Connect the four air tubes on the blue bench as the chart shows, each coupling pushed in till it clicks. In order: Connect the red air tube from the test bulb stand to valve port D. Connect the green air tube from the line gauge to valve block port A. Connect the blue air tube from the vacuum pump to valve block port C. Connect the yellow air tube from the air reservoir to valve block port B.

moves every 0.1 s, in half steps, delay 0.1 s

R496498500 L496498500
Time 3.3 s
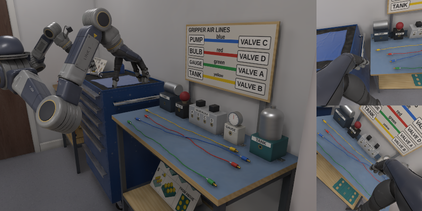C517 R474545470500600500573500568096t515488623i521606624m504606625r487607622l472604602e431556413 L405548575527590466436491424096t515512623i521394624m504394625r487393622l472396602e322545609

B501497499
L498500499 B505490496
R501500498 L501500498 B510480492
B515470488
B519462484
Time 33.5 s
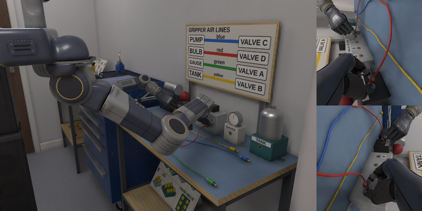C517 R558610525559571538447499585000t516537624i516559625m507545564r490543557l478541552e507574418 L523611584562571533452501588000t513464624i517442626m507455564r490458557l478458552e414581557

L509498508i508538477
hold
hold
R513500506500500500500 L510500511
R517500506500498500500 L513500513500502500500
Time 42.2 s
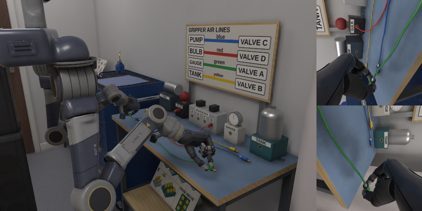C517 R540605431546571446576500565003t515533624i516559625m507543569r490540561l479539555e458601384 L462606561475571566407500464002t515466624i516441626m506456569r490460560l479461555e387609505

R470442534500462500500t501509498i502491497m500500497r500501497l500500498 L514440457500536500500t502490498i502510497m500500497r500499498l500499498
R464460548500462500500t501511497i502489496m500500497l500501498 L525456447500536500500t502488497i502512496m500500497r500499498l500499498
R461476556500464500500t501509497i502491497m500500497r500501498 L531476441500538500500t502489497i502510497m500500497
R462490559500464500500t501507498i501493498m500501498r500501499 L533490441500538500500t501491497i501509497m500499498r500499499l500499499
R469500559500462500500r500501499l500501499 L539500444500536500500l500499499
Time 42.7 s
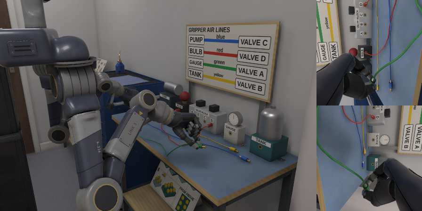C517 R532594442561571464551500586003t515533624i516558625m507544564r490541557l479540552e463597379 L468594550497570571400500496003t515466625i516441626m506456565r490459558l479460552e389608509

R479506562502462501500r500502499 L543508451498536499500r499498499e502498513
R495512562502464501500 L551512466498538499500e505496526
R510514560500464500500t501509498i501491497 L558512481500538500500t501490497i502510497e512494538
R523514558500462500500t501511497i501489496 L563514492500538500500t501488496i502512496
R532516555500462500500t501513496i501487496 L564516502498538499500t501486496i502513496
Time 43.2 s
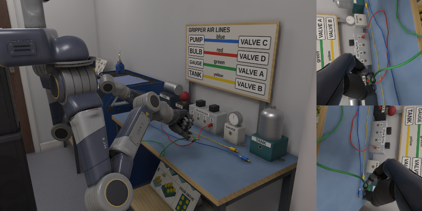C517 R530596462570571490514500599003t515533624i516559626m507545563r490543556l478541551e470594377 L485596538524571567406500535003t515466624i516441626m506455563r490458556l478459551e390608515

R542516551502462501500t502514495i502486495 L565518512498538499500t502484495i502515495m500500499
R545516549503462499500t502516494i503485494m500501499 L567516517498538499500t502483495i503517494r500499499
R550518549503462499500i503484494 L566516521498538499500t502482494i503519493
R553520548500462500500 L566518526499538497500
R555520548500462500500t502516495 L568520527499538497500
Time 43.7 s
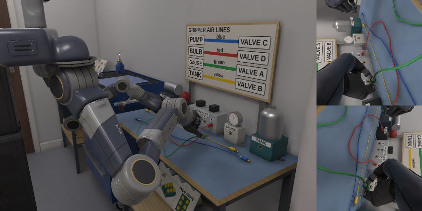C517 R543601477568571515478500598003t515534624i516558625m507545563r490543556l478541551e486582375 L504601541546571553425499566002t515465624i516442626m506455563r490457556l478459551e397603532

R560518548503462499500 L570520531500536500500
R567518548503466499500 L573520537500534500500
R571520545501472498500 L574522540499530497500
R562520540501484498500 L567520540499516497500
R552518534 L555518536
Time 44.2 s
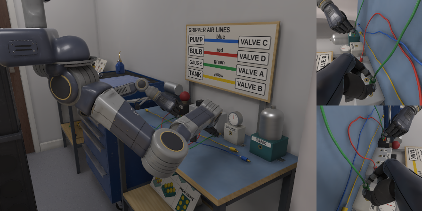C517 R561607491561571535450500586003t515534624i516558626m507546562r490543556l478541551e503571385 L525608549560571536448500586002t515465624i516442626m506455563r490457556l478459551e408591548

R538512526e519496546 L540514527
R527508517e514494534 L528508519
R514504508t502513496i501486495e506498520 L514502508t503484494i503516494
Rt502508498i501491497e502500508 Lt502489497i502510497
Rt502507498i501493498 L498498499t501491497i501509497
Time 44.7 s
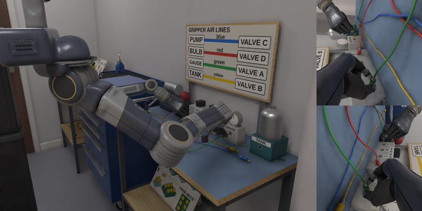C517 R569611497561571536449500586003t515534624i516558625m507546562r490543556l478541551e507570396 L534611555560571536449500586002t515465624i516442626m506455563r490457556l478459551e417585551

Rm500499501r499500500 Li501509497
Lm500500501
R498498499t500507498 Lr500500501
L497498501
R498496499
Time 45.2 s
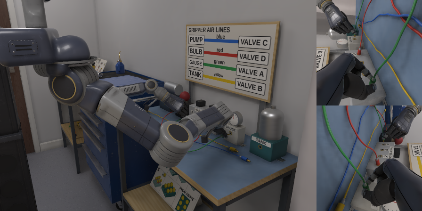C517 R569610497561571536449500586003t516534624i516559626m507545563r490543556l478541551e507570396 L534611555560571536449500586003t515466624i516441626m507455563r490457556l478459551e417585551

hold
hold
hold
R499498502500498500500 L502498501500502500500
R501498505500496500500 L505496503500504500500
R505498508 L507496504
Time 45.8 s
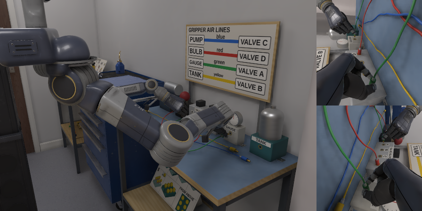C517 R570610497560571537448500586003t516534624i516559626m507545563r490543556l478541551e507570396 L535610555561571536450500586003t515466624i516441626m507455563r490457557l478459551e418585551

R508498507500498500500 L509496505500502500500
R509498505 L509498505
R509498505 L509498505
R506498506 L507498504
R504496505 L504498505
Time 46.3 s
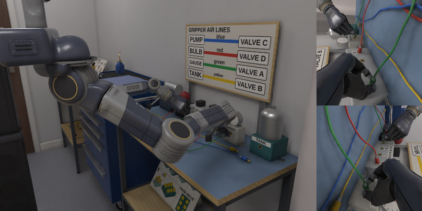C517 R572610499560571537447500585003t516534624i516559626m507545563r490543556l478541551e509570400 L538610557561571535451500587003t515466624i516441626m507455563r490457557l478459551e421583551

hold
R502498501t499508497i501492497 Lt501490497i502510497
Rt500510497i502490497 Lt501488497i502512496r500500499
Rt500511496i502488496 Lt501487496i502514495
Rt500516495i502484494 L500498500t502482494i503519493
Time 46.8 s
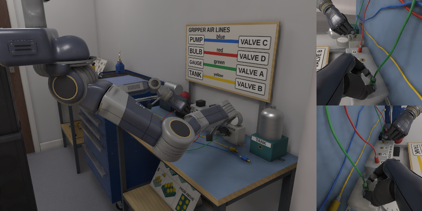C517 R573610499560571537447500585003t516534624i516559626m507545563r490543556l478541551e509569401 L538610557561571535451500587003t516466624i516441626m507455563r490457556l478459551e421582551

Rt502527488i505473487m500500501r500500501l500500501 L502498501t503471487i505529486r500500501
R502498501t504538480i508463478 L502498504501502498500t505460478i508539476
R507500504500498500500i508463478m500501500r500501500l501500500 L506498506i508539476r499500500
R509500505500496500500i508462477l501500499 L508500507500504500500r500500499
R511500504501496498500m500500499r500500499 L509500508m500500499
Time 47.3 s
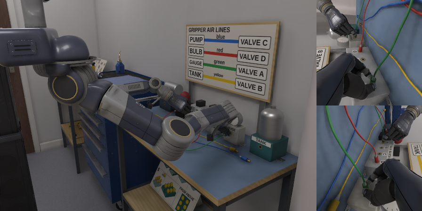C517 R574610500559571538446500584001t517536623i516558625m507545564r490543557l478541552e509569402 L539610558562571534452500588000t516464624i516442626m507455563r490457557l478459551e422582551

R512500507501496498500r500500499 L509500508498504499500
L509500508
R509500505 L508500507501500498500
hold
hold
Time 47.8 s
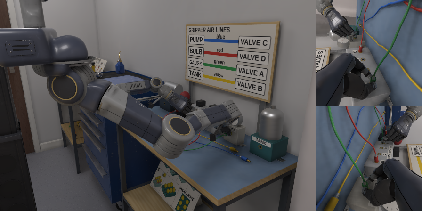C517 R574610500558571540444499583000t518536623i516558625m507545563r490543556l478541551e510569404 L540610558563571532454500589000t517463624i516442626m507455563r490457556l478459551e424580551

R510502506 L508500510500500500500
R515502507501498498500t501535481 L512500512500502500500
R517502506 L513502513501502498500
R517502506500498500500 L515502514t502463479i509541475
R513502506 L512502512501500498500
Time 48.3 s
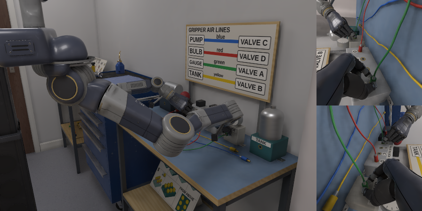C517 R576610501558571541443499582000t518536623i516558625m507545563r490543556l478541551e510569406 L541610559563571531456500590000t518463624i516441626m507455563r490457556l478459551e426579551

R513502506 L510500511501500498500
hold
hold
R504504500499504497500 L506502506501494498500
R497504498499508497500 L500504500501490498500
